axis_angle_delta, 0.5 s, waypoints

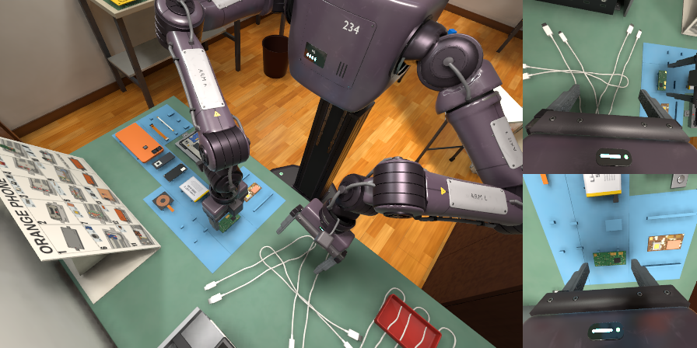R 491 18 50, 0 0 -100, -100 -2 0, 78. L 451 224 125, 39 -15 -91, -3 -99 15, 110. Base. Camera 676 269 719, -43 -35 -83, -69 72 6

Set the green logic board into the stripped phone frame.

right position: 0.0 -0.1 -3.1; rotation: -0.07 -0.21 -0.97 0.5
left position: 0.0 0.0 0.0; rotation: 0.87 -0.48 -0.09 0.1
base: 0.0 0.0 0.0
